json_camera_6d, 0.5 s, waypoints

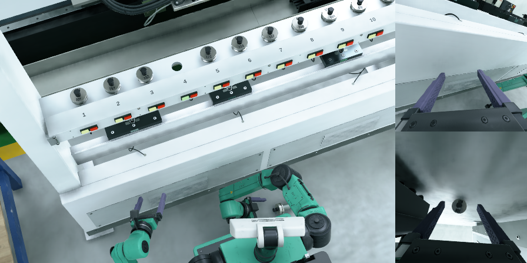R 289 330 2359, 73 9 68, -27 -87 41, 80. L -162 239 1998, 15 -61 78, 93 -18 -33, 80. Camera 2338, -3 -41 -91
{"right": {"position": [0.289, 0.330, 2.359], "rotation": [-0.631, 0.483, 0.607, -0.274, -0.871, 0.407], "gripper": 0.080}, "left": {"position": [-0.162, 0.239, 1.998], "rotation": [-0.342, -0.771, -0.538, 0.927, -0.183, -0.326], "gripper": 0.080}}

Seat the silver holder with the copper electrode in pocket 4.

{"right": {"position": [0.298, 0.330, 2.363], "rotation": [-0.629, 0.488, 0.605, -0.283, -0.869, 0.407], "gripper": 0.071}, "left": {"position": [-0.162, 0.239, 1.998], "rotation": [-0.341, -0.771, -0.539, 0.928, -0.183, -0.326], "gripper": 0.080}}
